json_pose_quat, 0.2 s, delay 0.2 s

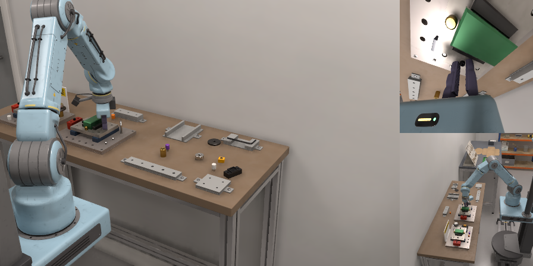R 518 189 57, 0 1 -100, 75 66 0, 12. Base. Camera -611 -850 743, 78 45 -43, 50 -87 0
{"arm": {"position": [0.518, 0.189, 0.057], "rotation": [0.002, -0.412, -0.911, -0.003], "gripper": 0.012}, "base": [0.000, 0.000, 0.000]}

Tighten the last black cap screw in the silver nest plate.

{"arm": {"position": [0.513, 0.191, 0.057], "rotation": [0.000, -0.005, -1.000, 0.001]}}
